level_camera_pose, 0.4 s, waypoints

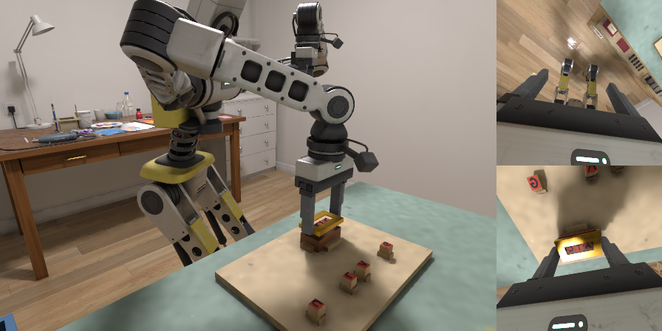R 132 268 502, 0 100 0, -74 0 -67, 76. L 172 71 936, 0 100 0, -33 0 -94, 110. Base. Camera 329, 0 31 95, 100 1 0
R533567375500600500426500433076 L543518484500600500467500406110 B500500500

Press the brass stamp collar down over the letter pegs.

R533568375500600500425500434065
